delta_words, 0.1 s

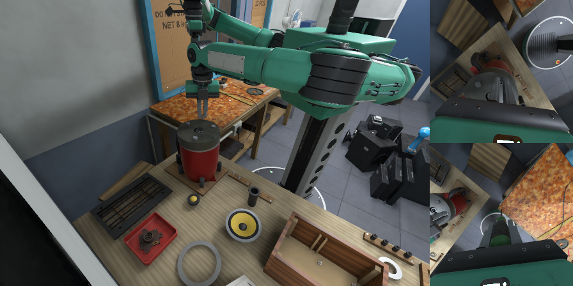R -78 200 876, 0 100 0, -22 0 97, 29. L -33 353 633, 0 100 0, 99 0 10, 8. Base. Camera 602, 2 61 79, 100 -4 0

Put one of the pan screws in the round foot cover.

R right 0 close 29 L right 1 down 5 close 8 B500500500
